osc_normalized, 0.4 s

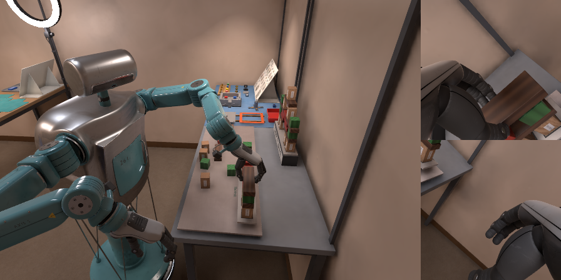R 454 -371 203, 1 0 -100, 98 21 1, 53, tips 15 13 124, 21 81 125, 4 81 125. L 633 -5 176, -1 1 -100, -99 -16 0, 35, tips 14 -23 124, 21 -73 125, 4 -73 125. Base. Camera 698 -674 729, -25 82 -51, 96 28 -3

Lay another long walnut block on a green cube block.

[0.000, 0.000, 0.000, 0.000, 0.000, 0.000, -0.10, 0.000, 0.000, 0.000, 0.000, 0.000, 0.000, 0.000, 0.000, 0.000, 0.000, -0.002, -0.019, 0.000, 0.000, 0.000, 0.24, -0.005, 0.096, 0.020, 0.002, -0.066, 0.013, -0.001, -0.038, 0.009, 0.000, 0.000, 0.000]
